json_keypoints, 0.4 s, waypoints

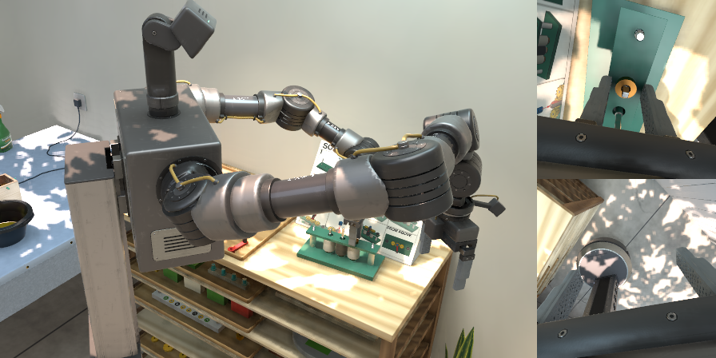R 533 -353 373, 0 0 -100, 0 -100 0, 110. L 609 144 95, 0 0 -100, -72 -70 0, 35. Base. Camera -66 -1075 1029, 27 84 -47, 95 -30 2
{"right": {"points": [532.8, -353.5, 492.8, 532.6, -288.4, 372.9, 532.6, -418.4, 372.8]}, "left": {"points": [608.8, 143.8, 214.7, 588.9, 124.7, 94.6, 628.7, 163.2, 94.7]}, "base": [0.0, 0.0, 0.000]}

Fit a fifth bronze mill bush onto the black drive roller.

{"right": {"points": [532.6, -353.4, 492.9, 532.5, -288.4, 372.9, 532.5, -418.4, 372.9]}, "left": {"points": [599.6, 176.6, 264.3, 582.6, 155.0, 144.2, 616.8, 198.6, 144.4]}}
